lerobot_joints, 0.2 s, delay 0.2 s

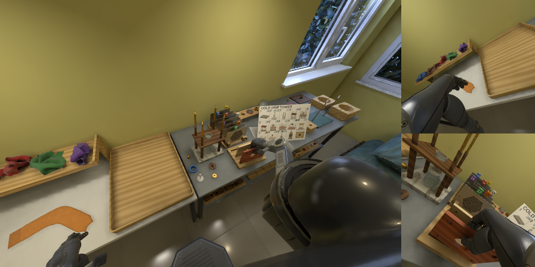R joints 78 34 -37 54 55 -55 -59, 435 -584 146, 10 -2 -100, 99 -6 10, 5, tips 15 35 124, 20 54 125, 4 54 125, -13 53 122, -28 54 109. L joints 69 -40 -16 133 21 -62 -48, 298 295 254, 12 4 -99, -95 -28 -13, 96, tips 15 12 123, 21 -106 124, 4 -106 125, -13 -107 122, -28 -104 102. Torso joints 760. Base. Head -26 46. Camera 105 -39 863, 63 -30 -72, -44 -90 0
{"right_j1.pos": 78.5, "right_j2.pos": 33.8, "right_j3.pos": -36.7, "right_j4.pos": 54.1, "right_j5.pos": 55.1, "right_j6.pos": -55.2, "right_j7.pos": -59.2, "right_grip.pos": 5, "right_thumb_x.pos": 15.3, "right_thumb_y.pos": 34.7, "right_thumb_z.pos": 124.3, "right_index_x.pos": 20.2, "right_index_y.pos": 54.5, "right_index_z.pos": 125.0, "right_middle_x.pos": 4.2, "right_middle_y.pos": 54.1, "right_middle_z.pos": 125.0, "right_ring_x.pos": -13.2, "right_ring_y.pos": 53.3, "right_ring_z.pos": 122.2, "right_little_x.pos": -27.8, "right_little_y.pos": 54.2, "right_little_z.pos": 109.0, "left_j1.pos": 69.5, "left_j2.pos": -39.7, "left_j3.pos": -16.1, "left_j4.pos": 133.0, "left_j5.pos": 21.4, "left_j6.pos": -62.0, "left_j7.pos": -48.0, "left_grip.pos": 100, "left_thumb_x.pos": 15.0, "left_thumb_y.pos": 12.0, "left_thumb_z.pos": 123.1, "left_index_x.pos": 21.1, "left_index_y.pos": -105.7, "left_index_z.pos": 124.2, "left_middle_x.pos": 4.0, "left_middle_y.pos": -106.2, "left_middle_z.pos": 125.3, "left_ring_x.pos": -12.5, "left_ring_y.pos": -106.9, "left_ring_z.pos": 121.6, "left_little_x.pos": -28.2, "left_little_y.pos": -104.4, "left_little_z.pos": 102.2, "t1.pos": 760.0, "forward.pos": 0.0, "left.pos": 0.0, "turn_left.pos": 0.0, "pan.pos": -25.8, "tilt.pos": 45.7}

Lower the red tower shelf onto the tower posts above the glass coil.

{"right_j1.pos": 83.4, "right_j2.pos": 23.8, "right_j3.pos": -46.8, "right_j4.pos": 88.2, "right_j5.pos": 31.6, "right_j6.pos": -71.2, "right_j7.pos": -53.5, "right_grip.pos": 0, "right_thumb_x.pos": 17.0, "right_thumb_y.pos": 58.7, "right_thumb_z.pos": 115.0, "right_index_x.pos": 20.2, "right_index_y.pos": 44.1, "right_index_z.pos": 120.4, "right_middle_x.pos": 4.7, "right_middle_y.pos": 48.8, "right_middle_z.pos": 122.6, "right_ring_x.pos": -12.2, "right_ring_y.pos": 48.1, "right_ring_z.pos": 119.9, "right_little_x.pos": -27.4, "right_little_y.pos": 52.7, "right_little_z.pos": 108.8, "left_j1.pos": 69.5, "left_j2.pos": -39.6, "left_j3.pos": -16.1, "left_j4.pos": 133.0, "left_j5.pos": 21.4, "left_j6.pos": -62.0, "left_j7.pos": -48.0, "left_grip.pos": 100, "left_thumb_x.pos": 15.0, "left_thumb_y.pos": 12.0, "left_thumb_z.pos": 123.1, "left_index_x.pos": 21.1, "left_index_y.pos": -105.7, "left_index_z.pos": 124.2, "left_middle_x.pos": 4.0, "left_middle_y.pos": -106.2, "left_middle_z.pos": 125.3, "left_ring_x.pos": -12.6, "left_ring_y.pos": -106.9, "left_ring_z.pos": 121.5, "left_little_x.pos": -28.2, "left_little_y.pos": -104.4, "left_little_z.pos": 102.2, "t1.pos": 760.1, "forward.pos": 0.0, "left.pos": 0.1, "turn_left.pos": 0.0, "pan.pos": -25.7, "tilt.pos": 45.7}
